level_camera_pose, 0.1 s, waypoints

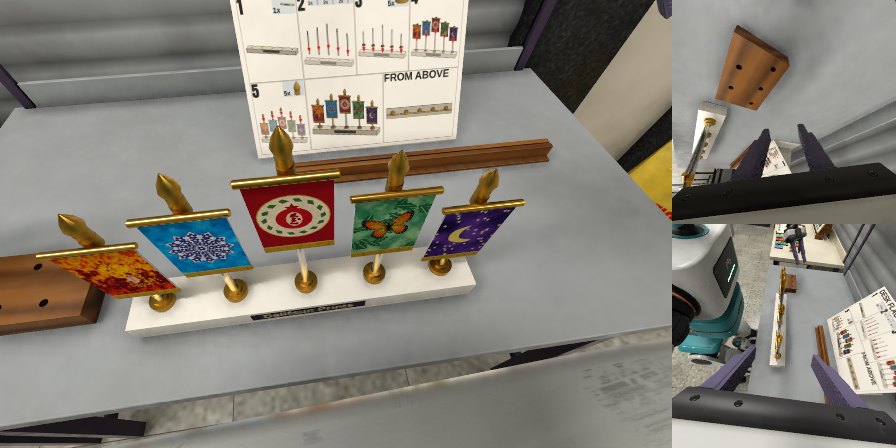R 271 97 231, -67 75 -3, -5 0 100, 102. L -472 288 243, 45 74 50, -75 0 66, 51. Base. Head -10 55. Camera 451, 0 82 57, 100 0 0
R568524308433575497495500600102 L382572311545574550425500566051 B500500500 E500500

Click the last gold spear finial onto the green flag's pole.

done
